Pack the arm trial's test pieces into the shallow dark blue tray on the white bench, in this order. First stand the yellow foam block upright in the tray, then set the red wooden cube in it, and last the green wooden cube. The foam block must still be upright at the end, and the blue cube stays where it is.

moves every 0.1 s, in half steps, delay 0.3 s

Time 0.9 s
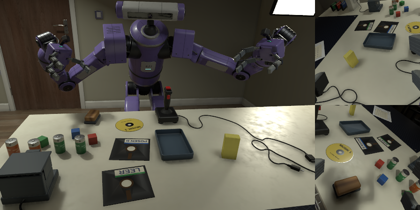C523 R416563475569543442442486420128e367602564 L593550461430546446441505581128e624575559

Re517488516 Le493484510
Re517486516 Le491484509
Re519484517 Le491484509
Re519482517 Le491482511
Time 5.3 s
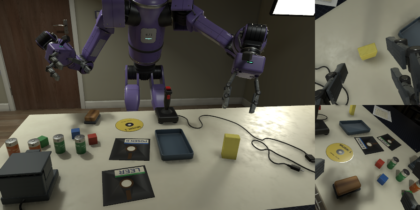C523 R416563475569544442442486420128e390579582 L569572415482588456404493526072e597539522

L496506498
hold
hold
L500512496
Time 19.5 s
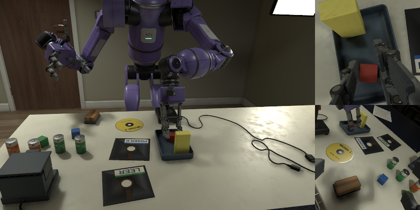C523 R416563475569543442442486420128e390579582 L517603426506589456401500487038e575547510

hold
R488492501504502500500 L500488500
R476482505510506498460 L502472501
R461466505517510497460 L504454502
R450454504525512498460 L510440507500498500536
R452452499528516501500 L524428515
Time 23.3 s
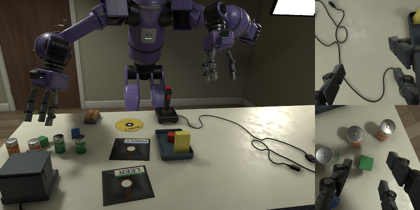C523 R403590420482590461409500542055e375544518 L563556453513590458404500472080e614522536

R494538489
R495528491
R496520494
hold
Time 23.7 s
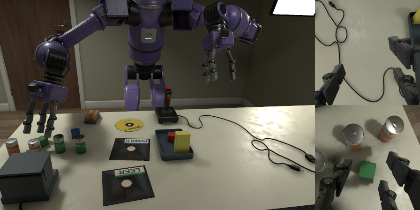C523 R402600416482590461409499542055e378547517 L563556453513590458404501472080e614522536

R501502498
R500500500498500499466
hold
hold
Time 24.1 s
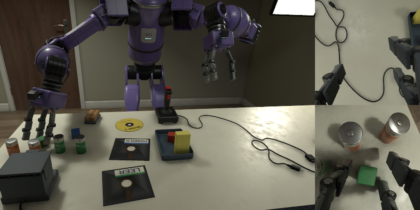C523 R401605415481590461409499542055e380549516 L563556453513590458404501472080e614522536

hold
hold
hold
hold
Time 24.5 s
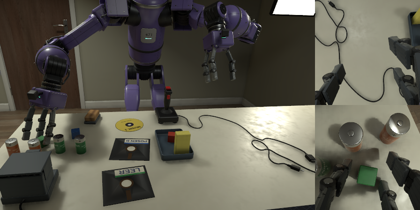C523 R401605415482590461409500542055e379549517 L563556453513590458404501472080e614522536

hold
hold
hold
R500486500e503500499
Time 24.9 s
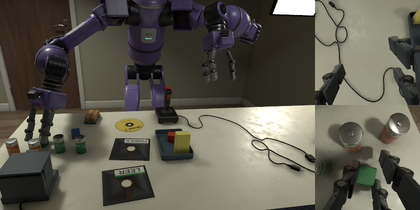C523 R401605415482590461409500542029e379549517 L563556453513590458404501472080e614522536

R503468499
R511442500500496500500
R522420501502492501500
R542414499503490499500
R564422500501488498500
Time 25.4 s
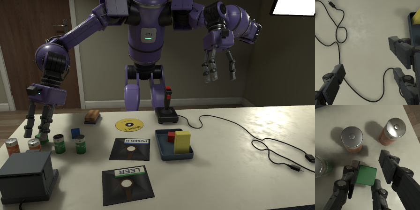C523 R402600415482590461409500542029e379548516 L563556453513590458404501472080e614522536

R582438502500486500500
R593454502500486500500
R600470501500486500500
R603482500500486500500
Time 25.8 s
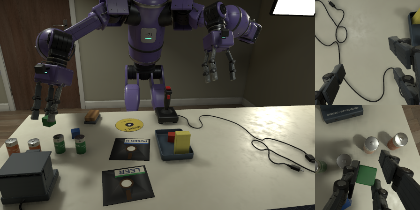C523 R412582415485590459406500534029e379542512 L563556453513590458404501472080e614522536

R605492501501486498500e554516463
R604500502501486498500e559520465
R606506503500486500500
R604508502500486500500
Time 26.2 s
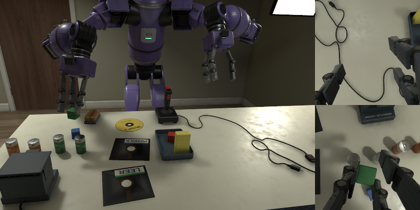C523 R435576415490590458403500523029e387542504 L563556453513590458404501472080e614522536

R604514502501486498500
R604516502501488498500e557500471
R604518502498488499500e553490469
R601520503498486499500
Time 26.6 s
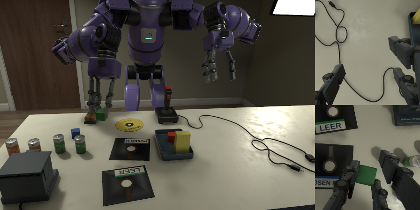C523 R458577416494591458401499513029e400546496 L563556453513590458404501472080e614522536

R601524503501486498500
R601524503501486498500
R601524503500486500500
R601526503498486499500
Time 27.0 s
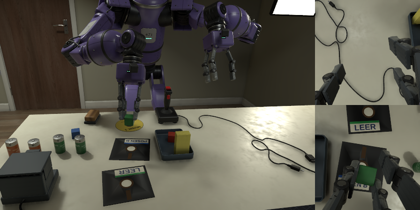C523 R482582416498590457400500503029e413545490 L563556453513590458404501472080e614522536

R595526503498486499500
R587522501499488497500
R565516502501492498500
R539510502500494500500
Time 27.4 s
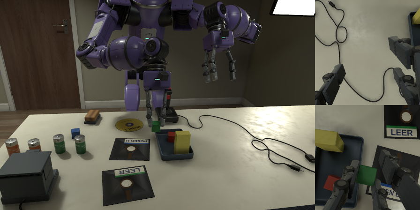C523 R504588417503591458400500493029e430547486 L563556453513590458404501472080e614522536

R517506501
R504502500
R500500500
hold
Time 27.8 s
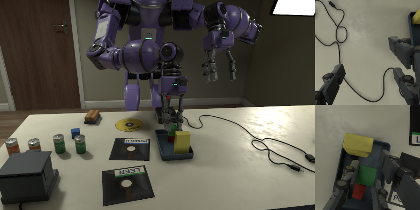C523 R517591417505591458401500487029e441547486 L563556453513590458404501472080e614522536

R500502500
R498514499
R497530501
R499542502498500499500
R502546501
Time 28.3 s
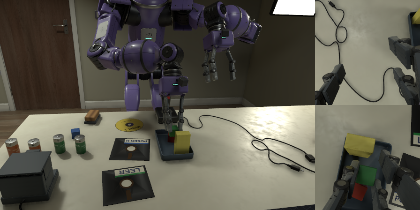C523 R517592417506591458401500487029e442547486 L563556453513590458404501472080e614522536

R500540500e497502501
R498526499500500500515e493492495
R498512499
hold
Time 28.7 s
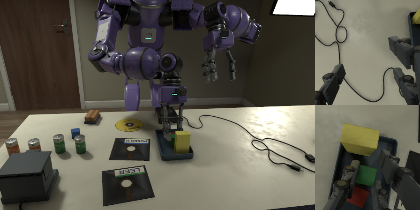C523 R517601417506590458401500487029e442550488 L563556453513590458404501472080e614522536

hold
hold
hold
hold
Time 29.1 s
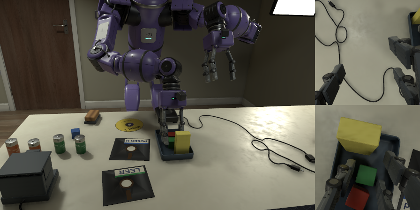C523 R517603417506590457401500487044e441549487 L563556453513590458404501472080e614522536

hold
R500486500
R500468500
R499448506
R498432514500500500536
R496416524
R495408535
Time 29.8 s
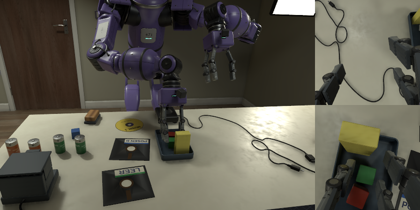C523 R517600417506590457401500487044e441548486 L563556453513590458404501472080e614522536

R493406545
R493410550e481454478
R493420556e475438473
R491434560e478444480
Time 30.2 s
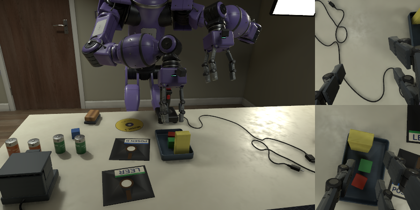C523 R516582422506590457401500486045e437543484 L563556453513590458404500472080e614522536

R493464550e484470491
R496492533e489484495
R497506516e495490498
hold
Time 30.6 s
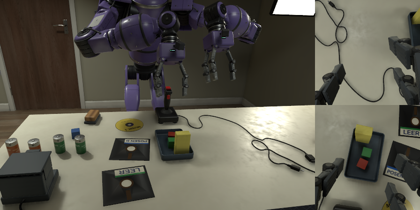C523 R514565435506590456401500487080e431532479 L563556453513590458404500472080e614522536

hold
hold
hold
hold
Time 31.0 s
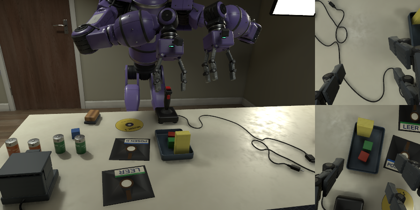C523 R514564439506590457401500487080e430530479 L563556453513590458404500472080e614522536

hold
hold
hold
hold
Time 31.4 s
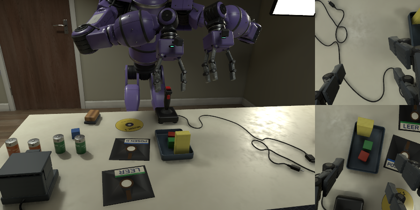C523 R514564439506590457401500487080e430530479 L563556453513590458404501472080e614522536

hold
hold
hold
hold
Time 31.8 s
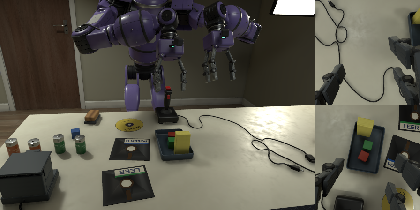C523 R514564439506590457401500487080e430530479 L563556453513590458404501472080e614522536

done
